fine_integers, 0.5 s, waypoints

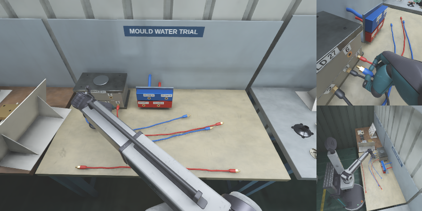R 640 513 94, 42 34 -84, 14 -94 -31, 0, tips 18 34 106, 19 59 103, 7 33 70, -7 29 63, -17 31 56. Base. Camera 32 175 822, 66 1 -75, 2 -100 0
63995,51271,9382,-27283,-879,-6413,0,1812,3449,10627,1944,5924,10290,666,3253,6964,-748,2870,6333,-1710,3067,5593,0,0,0

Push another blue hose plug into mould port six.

65551,49534,10170,-27329,976,-6742,0,2172,6151,8415,2391,3733,8538,664,3220,6863,-783,2815,6209,-1667,3062,5679,-1,-13,0
